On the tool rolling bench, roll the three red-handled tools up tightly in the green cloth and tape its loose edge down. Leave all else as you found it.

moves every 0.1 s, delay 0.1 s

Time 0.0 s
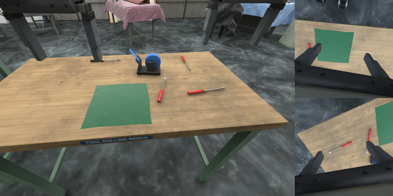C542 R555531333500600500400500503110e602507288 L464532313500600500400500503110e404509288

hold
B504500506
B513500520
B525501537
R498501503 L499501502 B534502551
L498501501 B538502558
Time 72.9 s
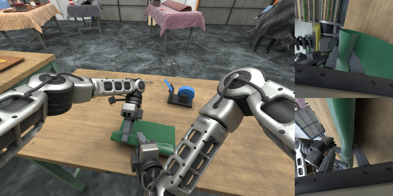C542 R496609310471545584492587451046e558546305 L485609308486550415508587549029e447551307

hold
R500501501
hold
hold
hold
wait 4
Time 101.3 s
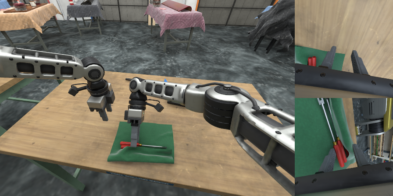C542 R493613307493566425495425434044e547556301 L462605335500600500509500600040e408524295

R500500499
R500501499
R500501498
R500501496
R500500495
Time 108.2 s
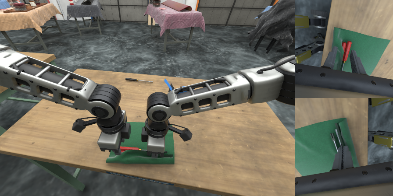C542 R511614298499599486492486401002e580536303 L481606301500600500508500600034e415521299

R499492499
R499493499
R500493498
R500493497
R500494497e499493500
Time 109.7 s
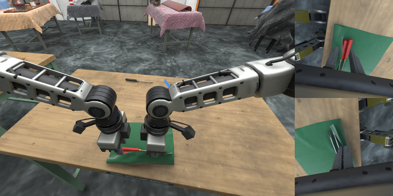C542 R511608296499599486492486401002e581533303 L484608301513599497508502600029e411525297

L510505499496500486500
L510505499496500487500
L511506498497499490500
L512508498498499492500
L511509498499500493500
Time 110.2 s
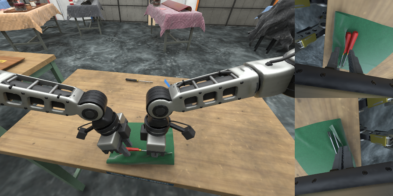C542 R511608296499599486492486401002e581533303 L490611300534593491508506600024e405532294

L509508499499500494503
L506506500499500496500
L503504499499500499495
L501503499500500500500
L501503500500500500495
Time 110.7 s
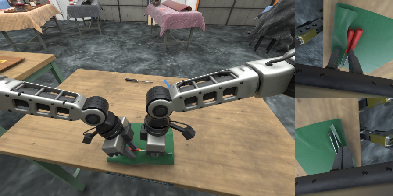C542 R511608296499599486492486401002e580533303 L493614300540591490508507599022e405535294

hold
L500500501500500500495
L500500501
L500500501500500500496
hold
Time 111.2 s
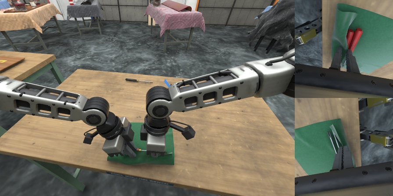C542 R511608296499599486492486401002e581533303 L493614300540591490508507599009e406536294

L500500500500500500497
hold
L500500500500500500497
hold
R500500501499500500500 L500496499
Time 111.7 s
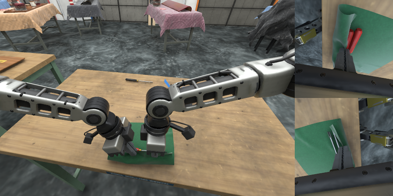C542 R511608296499599486492486401002e581533303 L493614300540591490508507599002e406536294

R500500502498500500500 L500492498500500500505
R500500503498500500500 L500492498
R500500503498500500500 L500493499
R500500503498500500500 L500493500497500500500
R501500502498500500500 L500494501495500501500
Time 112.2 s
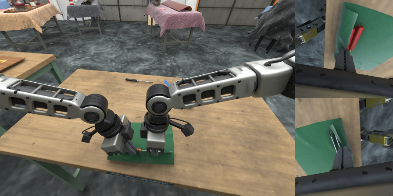C542 R511608298499598482492482402002e581534303 L493610299540591488508509599002e405534294

R501500502498500500500 L500496502494500501500
R501500502498500501500 L500497503493500501500
L500498502
R500500501499500500500
hold
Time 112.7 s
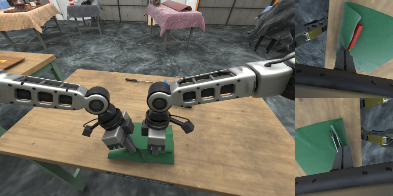C542 R511608298498598479492479402002e581534303 L493609300539590481508517598002e406534295

hold
hold
R500503502494500501500 L500502503494500500500
R500505505488500501500 L501503505488500501500
R501506506486500501500 L501504505486500501500
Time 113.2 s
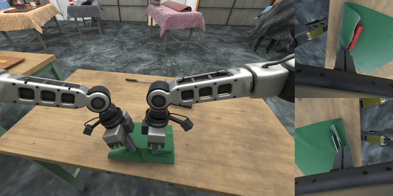C542 R511609300498596470493470405002e581537303 L493610301538588473508526596002e407536296

R501506505487500501500 L501505504487500501500
R501507505487500501500 L501505504486500501500e514509508
R501508506487500501500 L501506505485500502500
R501508505487500502500 L501506504484500502500
R501506502488500502514 L501504501485500501514
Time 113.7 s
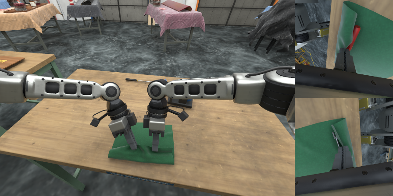C542 R512613302495585447493447416002e577546303 L494612304536578449507552585002e415542300

R500502499492500500510 L500500498491500501510
R499499497 L499498497
R500498498 L500498498
R501499500501500500500 L500499500
R501497502502500500500 L499497502501500500500
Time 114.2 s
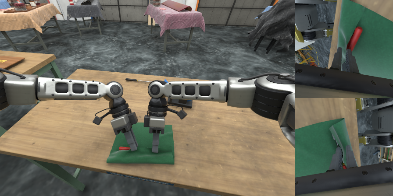C542 R512613302495581441494441419012e576548303 L494612303536574443507559580012e416544300

R501494504502500500506 L498494504502501501506
R502491506502500500500 L497492507503501502500
R503489508503500500511e503488501 L496492509503501502506
R504490509506500499500 L495493510506502503500
R505492510509500499500 L495494512510503505500
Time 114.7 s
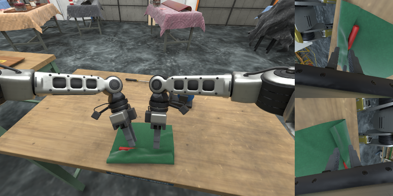C542 R513609305496585447493447416024e577543303 L492608307532579447506554584024e416540301

R506494511510500499500 L494494513511504506500
R507494513510500499500 L494494515511504506500
R508494515510500499500 L493494517511504506500
R508494514510500499500 L494494517510503505500e505484502
R506496508e505492499 L496497511506502503500
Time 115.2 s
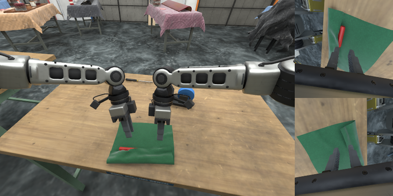C542 R517605313497593464493464407024e582537303 L488604315519591463507536593024e418531302

R502499503502500500500
hold
hold
R502505514506500499500 L498505514507500504500
R503509528511499499500 L496510528513500507500
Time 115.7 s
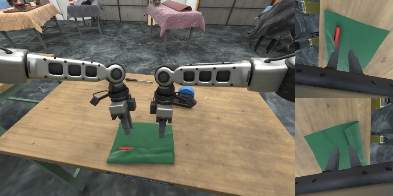C542 R518606316498595470492470405024e582536303 L487605319516594468507531595024e419530303

R503511531513499499500 L496511531514501507500
R503511528514499499500 L497511527514501507500
R502510521514499499500 L497511520515501508500
R501510515513499499500e500496500 L498510514514501507500
R500510509509500500500 L499510508509501504500
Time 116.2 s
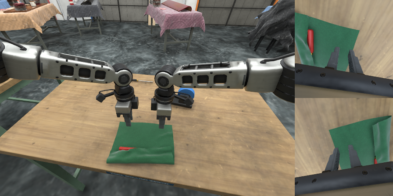C542 R519612329500600494494494400024e581535303 L485612332501600494506506600024e425527305

R500509504505500500500 L500509503505500502500
R501510501503500500500 L500509501
R500508500502500500500 L500508501502500500500
R500505500 L500505500
hold
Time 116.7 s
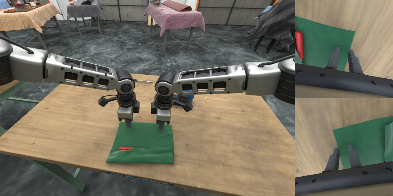C542 R519616330500600500494500400024e581537303 L485616333500600500506500600024e427529305

hold
hold
R500505500 L500506501
R499509500 L500510502e503503501
R499508499 L500509502
R500505499 L500504501
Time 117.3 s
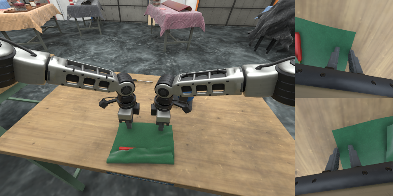C542 R519619330500600500494500400024e581538303 L485619333500600500506500600024e428530306

R501503500 L500502500
L500502500
R500502500
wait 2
R500502499500500500495 L499502499500500500496
R500502498 L499501498
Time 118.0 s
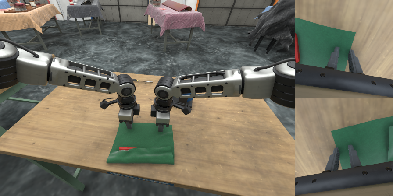C542 R519619330499600500494500400019e581539303 L485619333500600500506500600021e428530306

R500502498500500499496 L499501497500500500494
R500501498500500499494
R501502497500500500500 L499501498500500500497
R501502497500500500496 L499501498500500500495
L499501498500500500497
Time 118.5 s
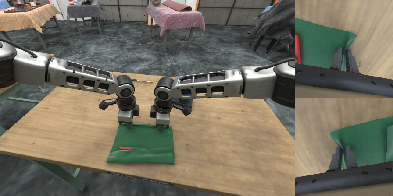C542 R519619329500600500494500400008e581538303 L485619332500600500506500600010e427530306

R501501498500500500497 L499501498500500500497
R501502497 L500501498
R500502498500500500505 L500501498
hold
hold
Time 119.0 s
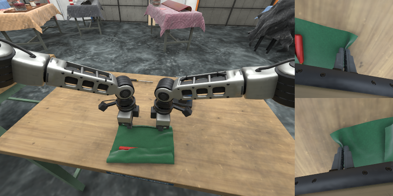C542 R519619328500600500494500400004e581538303 L485619331500600500506500600004e427530305

R500502499500500500497 L500501500500500500497
hold
R500501499
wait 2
R500501499499500500504 L500502499500500500504
hold
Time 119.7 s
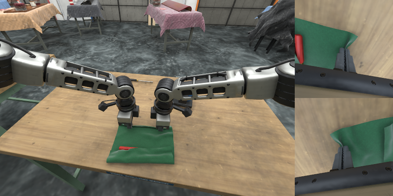C542 R519619328500600500494500400002e581538303 L485619331500600500506500600002e427530305

hold
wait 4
R501500501 L500499500
R501498501 L500498501
R500497502 L500496503
R500496503 L500496504
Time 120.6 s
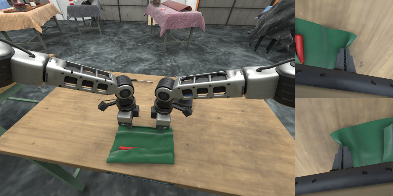C542 R519619328500600500494500400002e581538303 L485618331500600500506500600002e426529305

R500497504 L500498505
R500498505 L500499506
R501498506 L500499506
R501499507 L501499507
R501499508 L501499507
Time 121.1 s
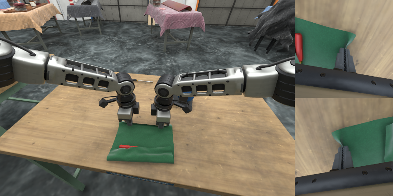C542 R519617331500600500494500400002e581538303 L485617334500600500507500600002e427530306

R500499509 L501499508
R500499510e494497502 L501500510
R501500509 L500500510
R500500509501500500500 L500500509
R500501509 L501500508
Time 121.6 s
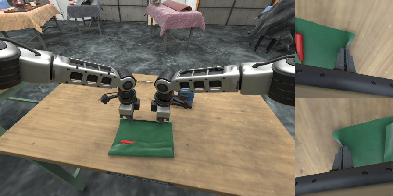C542 R519617336500600500494500400002e579538304 L485617339500600500506500600002e429531306

R501500507 L501500507
R501500506 L501500506
R500500505 L500500505
R500500504 L500500504
R501499503 L500500503
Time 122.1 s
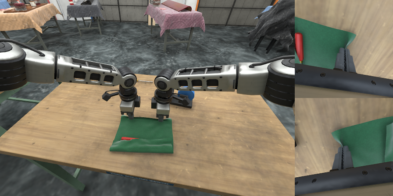C542 R519617339500600500494500400002e578538304 L486617342500600500506500600002e431532307

R501499503 L500500503
R500500503 L500500503
L500500502
R500500501
hold
R500500500
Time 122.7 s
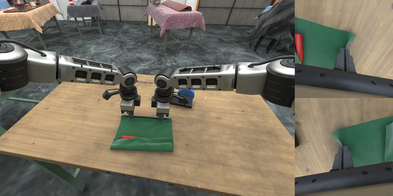C542 R519617341500600500494500400002e577538304 L486617344500600500506500600002e431532307

hold
L500499500
R500496499 L500496499
R500491497 L500492498e498492499
R499488495 L499489496e498489499
R499488492 L499487493
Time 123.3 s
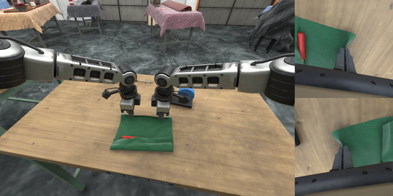C542 R519613339500600501494501400002e578536304 L486614343500600500506500600002e430529306

R499486489499501500500 L499484490499501500500
R498482487 L499482487
R498481483 L499482483
R499482481500501500500e508485497 L498481481500501500500
R500484481 L498483481
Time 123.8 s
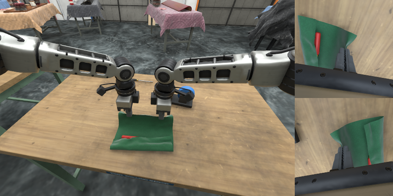C542 R519604331500600500492500400002e582530303 L485604335500600500508500600002e425522304

R499485481 L498485481
R499487481 L498487481e493487495
R498489480 L498488481
R498491480 L498491480
R498494480 L498495480
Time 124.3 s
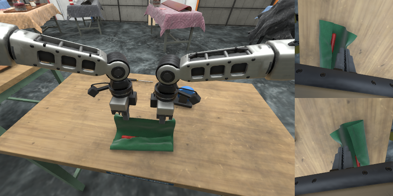C542 R518597320500600500492500400002e586525301 L484597324500600500508500600002e420516301

R498497480501500500500 L498498480501500500500
R499499479502500499500 L498499480502500500500
R498501479 L498500479502500500500
R498501480502500500500 L497501479502500500500
R498501481502500500500 L497501481502500500500e497494497
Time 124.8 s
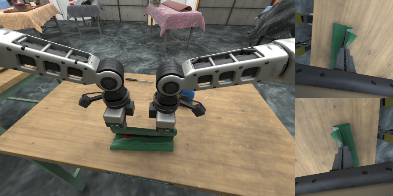C542 R517596309500600503492503400002e587524301 L483596312500600504508496600002e417515299

R498500483502500500500 L498500482502500500500
R499501485502500499500 L499500484502500500500
R499501487503500499500 L500501486503500500500
R499502489504500500500e496495500 L500502488504500500500
R499503490504500500500 L500503488504500499500
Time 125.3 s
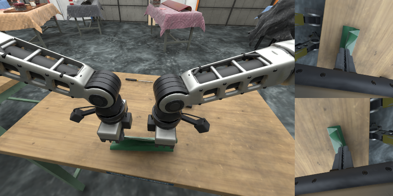C542 R516597301501600509492509401002e585522301 L483597304501600509508491599002e416513298

R499503491504500500500 L499503489504500499500
R498503491504499500500 L499503491504500500500
R499504492504499499500 L499505492504500500500
R500505493504500499500 L499505492504500500500e505499503
R499505493503500500500 L499505492503500500500e505499503
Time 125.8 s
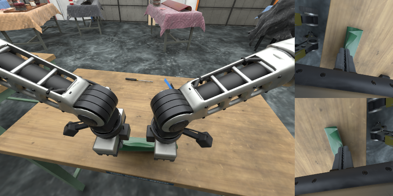C542 R516599296501599517492517402002e582521302 L482599299501599517508483598002e418513298

R499505492503500500500 L499506493503500500500
R500506493503500500500 L499507493503500500500
R500507494504500500500 L500508494503500500500
R499508495504500499500 L500509494504500500500
R499509495503500499500 L500509494504500499500
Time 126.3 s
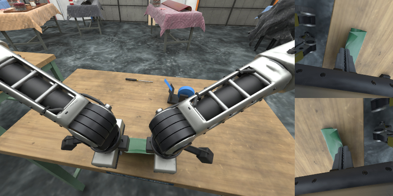C542 R515603293502597524492524403002e578523303 L482603295501597523508477597002e420516301

R500511495503500500500 L499510495503500499500
R500510495503500500500 L499510496503500500500
R500506497 L500506497
hold
hold
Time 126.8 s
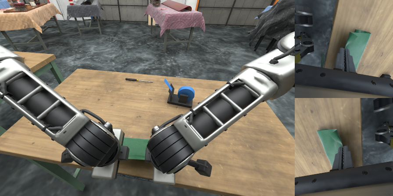C542 R515607291502596527493527404002e575526304 L482607293502596527508473596002e423519303

hold
hold
hold
L500499501
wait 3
R500501500 L500501499
R500503499 L500502498499500500500
R500504498 L499503497498500500500
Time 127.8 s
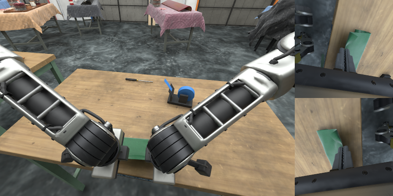C542 R515607291502596527493527404002e575527304 L482607293502596527508473596002e422520303

R500503498501500500500 L499503496498500500500
R500502498 L500502496
R500503499 L500502496499500500500
R500502499
hold
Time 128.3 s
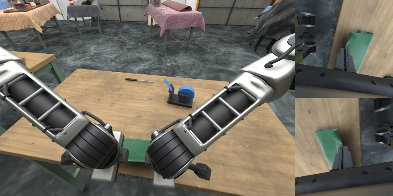C542 R515609290502596528492528404002e574528305 L482608291502597525508475597002e422521303

hold
hold
hold
R500494502497500500500 L500494503497500500500
R500488505494500500500 L500488506494500501500
R501486507493500501500 L500486508494500501500
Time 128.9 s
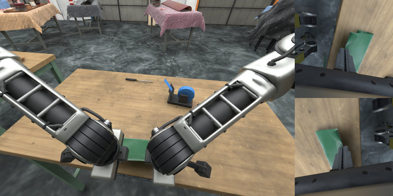C542 R515606291502597524493524403002e576526304 L482606292501598520508480598002e421518301

R501487507493500501500 L501487508494500500500
R500488508493500501500 L502487509494500500500
R500489509493500500500 L501488510494500501500e496489495
R501489510493500500500 L501490511493500501500e497491496
R501490510492500501500 L501490512492500501500
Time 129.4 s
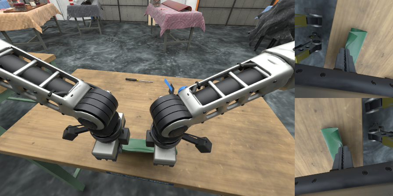C542 R516599295501599510493510401002e583523302 L482599297501600508508492599002e417512298

R501491511491500501500 L501490513492500501500
R501492512491500501500 L501490514492500501500
R501492513491500501500 L501490514492500500500
R501493513492500501500 L501492514493500500500
R500496508495500500500 L501495509496500501500
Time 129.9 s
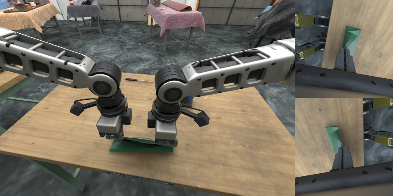C542 R516595302499600493493493401002e587524301 L483593305500600493508507599002e416512298

hold
R500500500500500500500 L500500500500500500500
hold
R500500500
R500500499 L500501499
R500503494503500500500e498495500 L499504493503500500500
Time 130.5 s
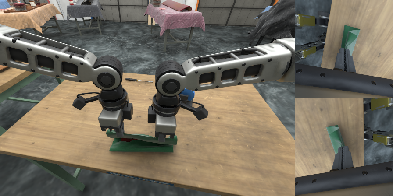C542 R516594303499600491492491401002e587524301 L483593306499600492508508599002e417513298

R499507489506500499500 L499507488505500500500
R499508487508500499500 L499507486507500499500
R499509488508500499500 L499508486507500499500
R499509490507500500500 L499509487506500499500
R499509490507500500500 L499511488506500499500
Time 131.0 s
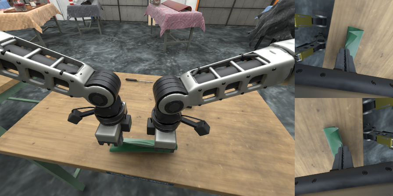C542 R516599297500600504492504400002e584523301 L482598299500600502508498600002e417512298

R499510490506500499500 L500512489505500500500
R499511491504500499500 L499512489504500500500
R500512492503500500500 L499513490504500500500e507504504
R500513492504500500500 L499514491504500499500e507505504
R500512493504500500500 L499513493504500499500
